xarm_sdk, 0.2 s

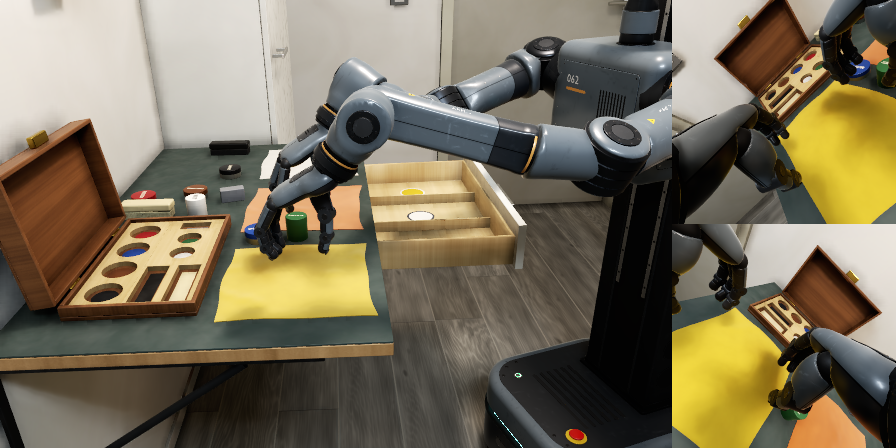R 740 21 914, 0 0 -100, 99 -12 0, 40, tips 17 19 124, 26 75 125, 6 75 125, -15 75 121. L 789 177 911, 1 0 -100, -89 45 0, 52, tips 17 -12 124, 27 -81 125, 6 -81 125, -16 -82 121. Base. Camera 960 943 1296, -26 -87 -41, -95 30 -4
right.set_servo_cartesian([740.2, 20.6, 914.3, 180.0, 0.3, 82.9])
right.set_gripper_position(350)
right.move_thumb(17.2, 18.8, 124.0)
right.move_index(26.0, 74.7, 125.1)
right.move_middle(5.6, 75.0, 124.6)
right.move_ring(-15.1, 75.4, 121.1)
left.set_servo_cartesian([788.6, 177.4, 911.5, -179.8, 0.2, -116.8])
left.set_gripper_position(460)
left.move_thumb(17.0, -12.4, 123.8)
left.move_index(26.6, -80.8, 124.7)
left.move_middle(5.6, -80.8, 124.7)
left.move_ring(-15.7, -81.7, 121.1)
base.move(0.0, 0.0, 0.0)

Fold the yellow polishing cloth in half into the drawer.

right.set_servo_cartesian([740.3, 16.7, 914.1, 180.0, 0.1, 82.9])
right.move_middle(5.6, 75.1, 124.7)
right.move_ring(-15.3, 75.5, 121.1)
left.set_servo_cartesian([789.6, 172.5, 911.2, -179.9, 0.4, -116.9])
left.move_thumb(17.1, -12.2, 123.8)
left.move_index(26.6, -80.7, 124.7)
left.move_middle(5.6, -80.3, 124.6)
left.move_ring(-15.8, -82.1, 121.1)
base.move(0.0, 0.0, -0.1)
